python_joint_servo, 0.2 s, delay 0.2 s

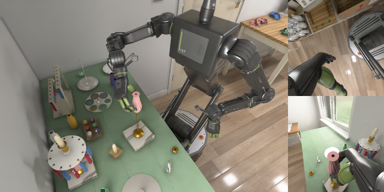R joints 71 34 -64 98 79 -59 48, 506 8 1037, -26 52 -81, 92 40 -3, 38, tips 14 20 124, 24 72 125, 6 74 125, -10 43 56, -22 42 51. L joints -32 31 -14 125 15 -102 33, 85 268 698, -78 7 -62, -62 -19 76, 96, tips 15 12 123, 21 -106 124, 4 -106 125, -13 -107 122, -28 -104 102. Torso joints 431. Base. Camera 830 400 1630, -48 -49 -73, -71 70 -1
right.servo_j([1.242, 0.587, -1.115, 1.719, 1.376, -1.027, 0.835])
right.gripper.move(0.038)
right.move_thumb(0.014, 0.020, 0.124)
right.move_index(0.024, 0.072, 0.125)
right.move_middle(0.006, 0.074, 0.125)
right.move_ring(-0.010, 0.043, 0.056)
right.move_little(-0.022, 0.042, 0.051)
left.servo_j([-0.563, 0.544, -0.239, 2.188, 0.268, -1.784, 0.579])
left.gripper.move(0.096)
left.move_thumb(0.015, 0.012, 0.123)
left.move_index(0.021, -0.106, 0.124)
left.move_middle(0.004, -0.106, 0.125)
left.move_ring(-0.013, -0.107, 0.122)
left.move_little(-0.028, -0.104, 0.102)
torso.move(0.431)
base.move(0.000, 0.000, 0.000)

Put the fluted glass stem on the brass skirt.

right.servo_j([1.229, 0.588, -1.119, 1.719, 1.367, -1.017, 0.832])
right.gripper.move(0.023)
right.move_thumb(0.017, 0.048, 0.116)
right.move_index(0.022, 0.057, 0.121)
right.move_middle(0.005, 0.060, 0.121)
right.move_little(-0.021, 0.041, 0.051)
